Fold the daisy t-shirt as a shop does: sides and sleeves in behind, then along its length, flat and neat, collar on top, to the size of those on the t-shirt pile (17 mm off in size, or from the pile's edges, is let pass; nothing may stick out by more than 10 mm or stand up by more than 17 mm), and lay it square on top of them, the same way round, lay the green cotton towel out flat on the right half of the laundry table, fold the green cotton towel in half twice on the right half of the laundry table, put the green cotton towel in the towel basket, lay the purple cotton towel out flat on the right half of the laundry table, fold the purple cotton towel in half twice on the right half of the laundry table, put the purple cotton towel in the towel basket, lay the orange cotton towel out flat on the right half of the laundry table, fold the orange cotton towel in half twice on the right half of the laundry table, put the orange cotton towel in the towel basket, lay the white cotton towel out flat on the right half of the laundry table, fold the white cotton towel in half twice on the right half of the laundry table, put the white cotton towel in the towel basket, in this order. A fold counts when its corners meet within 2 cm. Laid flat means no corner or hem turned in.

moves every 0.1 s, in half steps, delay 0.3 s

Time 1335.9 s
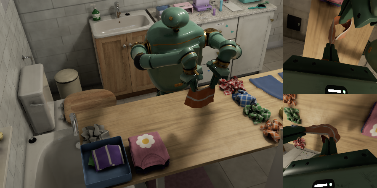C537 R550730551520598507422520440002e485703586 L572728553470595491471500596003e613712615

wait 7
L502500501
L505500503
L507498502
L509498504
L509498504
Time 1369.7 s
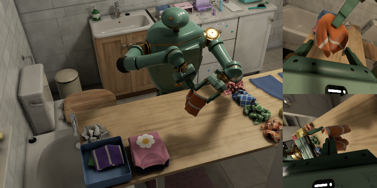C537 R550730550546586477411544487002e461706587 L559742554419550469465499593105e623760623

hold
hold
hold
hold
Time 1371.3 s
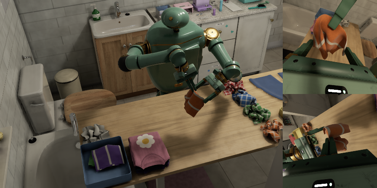C537 R550730550541589479409539487002e464704587 L556742554419552474469499595105e622758622

R501498502500500500500
hold
hold
R501500502501500502500 L500500500500502500496
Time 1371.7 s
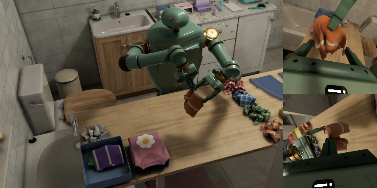C537 R550730550541589480409539487002e464704587 L556742554419552474469500595105e622757622

hold
R501498502503498503500 L498498501500500500496
R499498502504498505500 L496496499500500500500
R499498502504498505500 L498496499500502500496
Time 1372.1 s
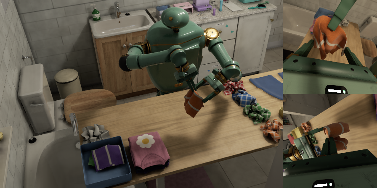C537 R550730550540589480409538487002e465704587 L556742554419552475470500595101e622757622

R500500500504500505500 L498498501
R500500500504500505500 L498498501500502500496
R501500502502498506500 L498498499
R499498502502498506500 L498498499499500498496
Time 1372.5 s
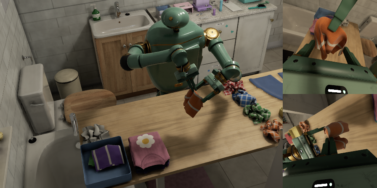C537 R550730550537591483407536487002e466703587 L556741554419552475471499596093e621757621

L498498501499500498500
L501498502500500500496
hold
L501500502500500500496
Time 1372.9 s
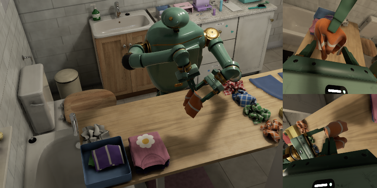C537 R550730550534593485406532486002e469702587 L555741553419553476471500596085e621756621

hold
L498500501500500500496
hold
L501498502500500500497
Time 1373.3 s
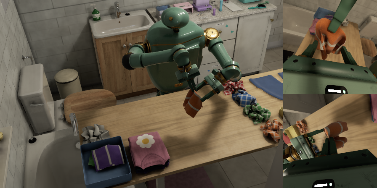C537 R550730550534593485406532487002e469701587 L555741554419553476471499596077e621756621

L501498502
hold
hold
hold
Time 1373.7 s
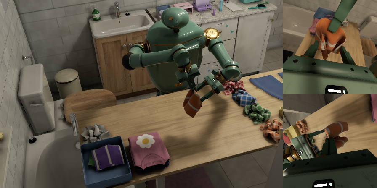C537 R550730550534593485406532487002e469701587 L555741554419553476471499596070e621756621

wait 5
R501500502501500502500
L501498502
R501498502499502504500 L502498501
R500498500500502506500 L502498501
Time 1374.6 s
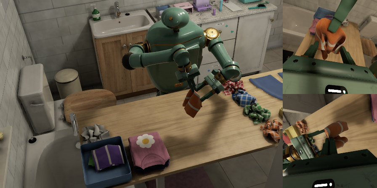C537 R550730550534593485406532487002e469701587 L555741553419553476471499596070e621756621

R501498502500500506500 L502498501
R501498502500500506500 L504498501
R501498502500502506500
R499500502500502506500 L504498501
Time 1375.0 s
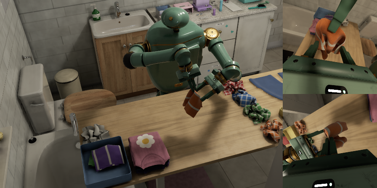C537 R550730550530594485405528487002e471700587 L555741554419553476471499596070e621756621

R499500502498502507500
R501500502498500507500 L502498499
R501498502500500506500 L502498501
R501498502500502506500 L503498503
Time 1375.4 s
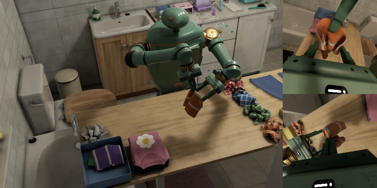C537 R550730550526595485404524488002e473699588 L556741553419553476471499596070e621756621

R498498501 L502498501
R498498501499500502500
hold
hold
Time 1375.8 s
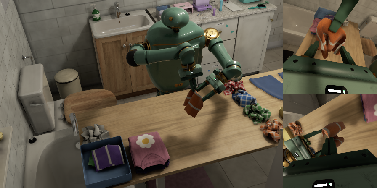C537 R550730551521596484403519489002e475697588 L557741553419553476471499596070e622755621

hold
hold
hold
hold
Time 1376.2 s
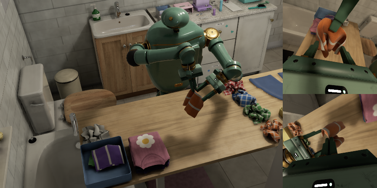C537 R550730550521596483402519489002e476697588 L557741553419553476471499596070e622755621

hold
L501498502
hold
hold
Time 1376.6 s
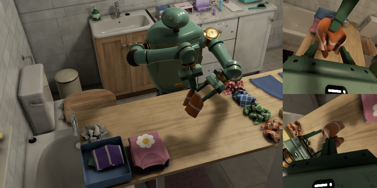C537 R550730550521596483402519488002e476697588 L557741553419553476471499596070e622755621

hold
L501498502500500500538
R498498501501500498500 L503498503
L507496504
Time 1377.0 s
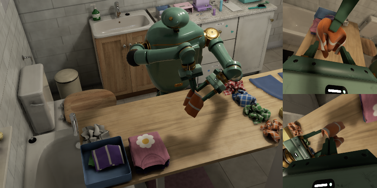C537 R550730550521596483402519488002e476697588 L557741553419553476471499596070e622755621

R498498501501500496500 L509496504
R501498502 L512496505
R501498502501498496500 L512496505
R501498502500498494500 L511496503
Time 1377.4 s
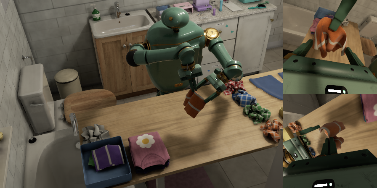C537 R550730550522596484403520489002e475697588 L558741554419553476471499596108e622755621

L509496504
R500498500499500496500 L509496504
R502498499501500496500 L512496505e501502502
R501500502501500496500 L509498504
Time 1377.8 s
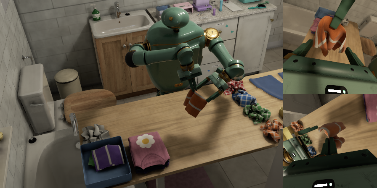C537 R550730550526595484404524488002e473699588 L561740554419553476471499596108e624755622

L505498503
hold
hold
hold
